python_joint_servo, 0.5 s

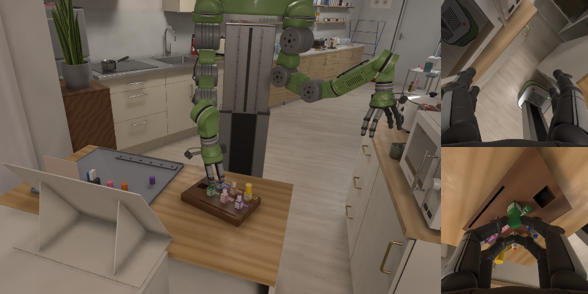R joints -5 14 40 51 140 135 -58, 574 -115 97, -4 17 -99, -97 -26 0, 16, tips 18 -16 146, 18 16 146, -18 5 143, -18 -5 143. L joints 45 -15 81 62 70 -159 141, 391 510 253, 15 15 -98, 46 -89 -6, 126, tips 18 74 147, 18 -74 147, -18 -74 147, -18 74 147. Torso joints 808. Base. Camera 1491 -75 672, -90 -3 -43, -5 100 4
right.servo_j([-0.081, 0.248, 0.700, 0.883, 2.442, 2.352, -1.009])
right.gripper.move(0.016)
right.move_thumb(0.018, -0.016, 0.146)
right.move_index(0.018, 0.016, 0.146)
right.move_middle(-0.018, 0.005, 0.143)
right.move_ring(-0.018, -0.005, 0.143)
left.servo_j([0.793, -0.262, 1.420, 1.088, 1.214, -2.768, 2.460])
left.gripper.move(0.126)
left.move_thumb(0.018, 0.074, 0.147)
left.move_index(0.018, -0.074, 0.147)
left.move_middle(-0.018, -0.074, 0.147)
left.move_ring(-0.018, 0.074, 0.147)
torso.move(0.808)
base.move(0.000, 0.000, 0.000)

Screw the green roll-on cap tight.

right.servo_j([-0.102, 0.225, 0.551, 1.144, 2.448, 2.226, 0.182])
right.gripper.move(0.002)
right.move_thumb(0.018, 0.003, 0.138)
right.move_index(0.018, -0.010, 0.133)
right.move_middle(-0.018, -0.012, 0.134)
right.move_ring(-0.018, 0.012, 0.134)
left.servo_j([0.793, -0.261, 1.419, 1.087, 1.213, -2.767, 2.459])
